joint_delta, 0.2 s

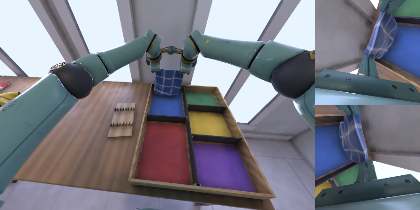R joints 113 10 -103 56 -120 69 -55, 759 -81 206, 60 5 -80, 80 -5 60, 5. L joints 102 7 -80 51 -141 79 117, 761 49 207, 60 -10 -79, -80 -7 -60, 2. Torso joints 236. Base. Head 5 45. Camera 192 7 492, 70 6 -71, 9 -100 0

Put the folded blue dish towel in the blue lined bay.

R498515495538506518508498 L488519495541507522507498 E500500
